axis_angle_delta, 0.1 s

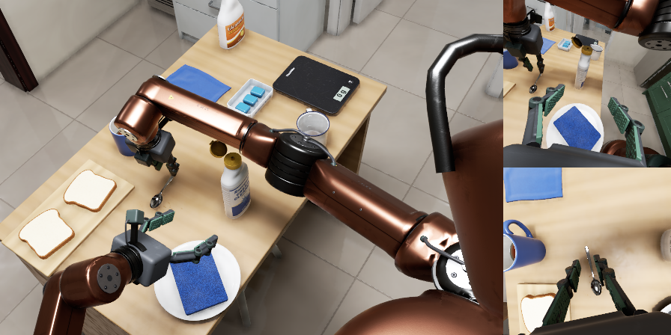R 810 -318 71, 12 -24 -96, -98 -21 -7, 33. L 579 -153 208, 1 -82 -57, -100 -1 0, 100. Camera 140 198 1135, 36 -48 -80, -83 -56 -4

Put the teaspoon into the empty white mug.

right position: 0.2 -0.4 -3.0; rotation: -0.17 0.98 0.07 0.1; gripper: 2.3
left position: 0.0 0.0 0.0
